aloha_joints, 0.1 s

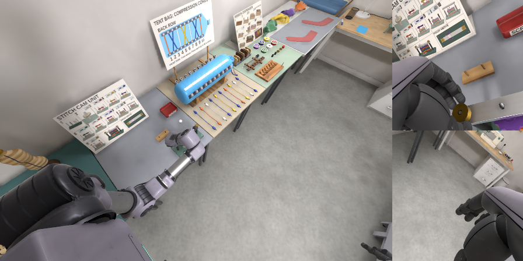R joints -8 59 125 41 -69 32, 455 -425 329, 0 0 -100, 100 0 0, 96, tips 15 -12 123, 26 105 124, 5 106 125, -16 106 122, -40 102 103. L joints 0 -2 93 -38 -103 103, 362 367 128, 1 0 -100, 31 -95 0, 26, tips 15 -26 124, 22 -67 125, 5 -68 125, -11 -40 66, -27 -38 59. Torso joints 802. Base. Head 45 62. Camera 205 45 916, 33 33 -88, 71 -71 0
[0.001, -0.029, 1.626, -0.656, -1.797, 1.795, 0.27, 0.015, -0.026, 0.124, 0.022, -0.067, 0.125, 0.005, -0.068, 0.125, -0.011, -0.040, 0.066, -0.027, -0.038, 0.059, -0.137, 1.022, 2.181, 0.708, -1.196, 0.553, 1.00, 0.015, -0.012, 0.123, 0.026, 0.105, 0.124, 0.005, 0.106, 0.125, -0.016, 0.106, 0.122, -0.040, 0.102, 0.103, 0.802, 0.000, 0.000, 0.000, 0.786, 1.083]

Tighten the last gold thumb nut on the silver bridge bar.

[0.001, -0.029, 1.626, -0.656, -1.797, 1.795, 0.21, 0.015, -0.028, 0.124, 0.022, -0.063, 0.125, 0.005, -0.064, 0.125, -0.011, -0.040, 0.065, -0.027, -0.038, 0.059, -0.137, 1.022, 2.181, 0.708, -1.196, 0.553, 1.00, 0.015, -0.012, 0.123, 0.026, 0.105, 0.124, 0.005, 0.106, 0.125, -0.016, 0.106, 0.122, -0.040, 0.102, 0.103, 0.802, 0.000, 0.000, 0.000, 0.788, 1.080]
